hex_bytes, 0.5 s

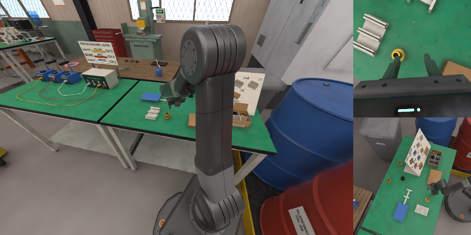R -16 494 645, -13 90 42, 95 -1 31, 53. Base. Camera 602, 0 68 73, 100 0 0

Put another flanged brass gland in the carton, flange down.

8195939A58477BC77D85B800800800
